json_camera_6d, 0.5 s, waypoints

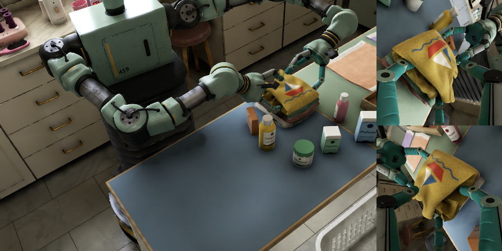R 270 -104 1193, 72 11 68, -42 85 31, 89, tips 0 -54 147, 47 27 147, -43 24 146. L 354 -155 1221, -65 75 11, -56 -38 -74, 102, tips 0 56 147, 51 -30 146, -53 -31 146. Base. Camera 1704, -12 -71 -70
{"right": {"position": [0.270, -0.104, 1.193], "rotation": [0.550, 0.513, -0.659, -0.421, 0.852, 0.312], "gripper": 0.089, "thumb": [0.000, -0.054, 0.147], "index": [0.047, 0.027, 0.147], "middle": [-0.043, 0.024, 0.146]}, "left": {"position": [0.354, -0.155, 1.221], "rotation": [0.517, 0.538, -0.666, -0.559, -0.376, -0.739], "gripper": 0.102, "thumb": [0.000, 0.056, 0.147], "index": [0.051, -0.030, 0.146], "middle": [-0.053, -0.031, 0.146]}, "base": [0.000, 0.000, 0.000]}

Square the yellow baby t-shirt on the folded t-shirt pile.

{"right": {"position": [0.271, -0.103, 1.193], "rotation": [0.548, 0.515, -0.660, -0.421, 0.851, 0.315], "gripper": 0.094, "thumb": [0.000, -0.054, 0.147], "index": [0.047, 0.028, 0.147], "middle": [-0.048, 0.028, 0.147]}, "left": {"position": [0.354, -0.153, 1.223], "rotation": [0.516, 0.535, -0.669, -0.561, -0.379, -0.736], "gripper": 0.098, "thumb": [0.000, 0.056, 0.147], "index": [0.048, -0.029, 0.147], "middle": [-0.048, -0.034, 0.147]}, "base": [0.000, 0.000, 0.000]}
